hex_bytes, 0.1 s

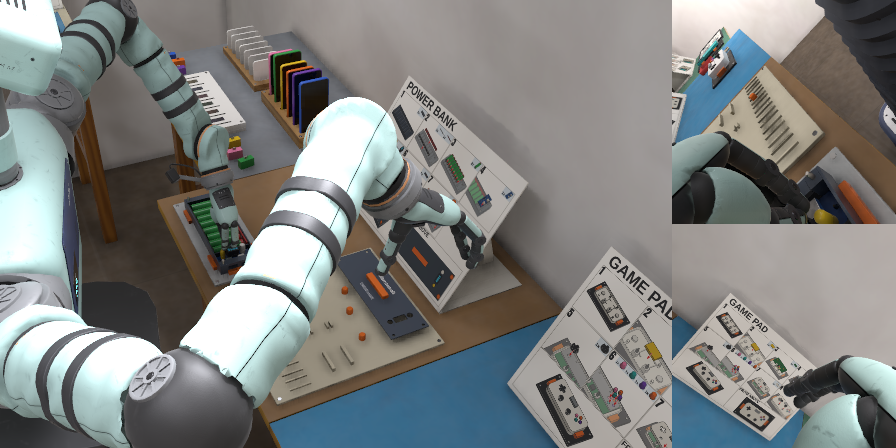R 112 575 642, 0 100 0, 97 0 24, 81, tips 13 -10 103, 18 89 104, 3 89 105. L -194 1018 1180, 0 100 0, -49 0 87, 0, tips 13 -38 104, 20 -44 105, 5 -43 105. Base. Camera 1064, 1 63 77, 100 -2 0

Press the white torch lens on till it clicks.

7FC7FA7FE80080080000080080080080080080080080080077D7FB7F9800800800FFF800800800800800800800800800800800800
